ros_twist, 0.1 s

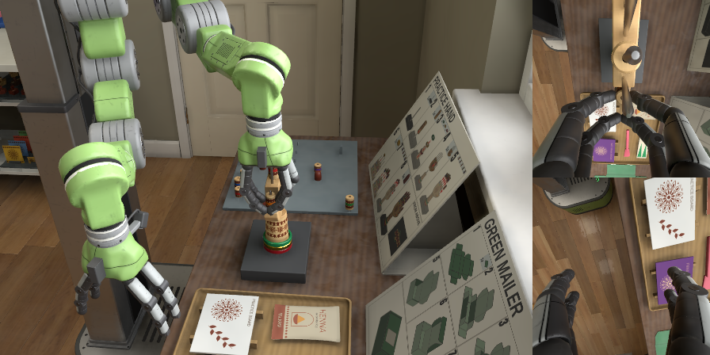R 201 -564 134, 0 1 -100, 98 -20 -1, 126, tips 18 -74 147, 18 74 147, -18 74 147, -18 -74 147. L 399 -337 192, 0 0 -100, 100 0 0, 15, tips 19 16 146, 18 -14 146, -18 -6 146, -18 7 146. Base. Camera 533 -1164 771, -14 84 -53, 99 13 -5

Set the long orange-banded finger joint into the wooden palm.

right_twist: {linear: {x: 0.000, y: 0.000, z: 0.000}, angular: {x: 0.00, y: 0.00, z: 0.00}}
right_gripper: {position: 0.126}
right_thumb: {thumb_x: 0.000, thumb_y: 0.000, thumb_z: 0.000}
right_index: {index_x: 0.000, index_y: 0.000, index_z: 0.000}
right_middle: {middle_x: 0.000, middle_y: 0.000, middle_z: 0.000}
right_ring: {ring_x: 0.000, ring_y: 0.000, ring_z: 0.000}
left_twist: {linear: {x: 0.000, y: 0.000, z: 0.000}, angular: {x: 0.00, y: 0.00, z: 0.00}}
left_gripper: {position: 0.013}
left_thumb: {thumb_x: 0.000, thumb_y: 0.030, thumb_z: 0.010}
left_index: {index_x: 0.000, index_y: -0.040, index_z: 0.010}
left_middle: {middle_x: 0.000, middle_y: -0.040, middle_z: 0.010}
left_ring: {ring_x: 0.000, ring_y: 0.040, ring_z: 0.010}
cmd_vel: {linear: {x: 0.000, y: 0.000}, angular: {z: 0.00}}
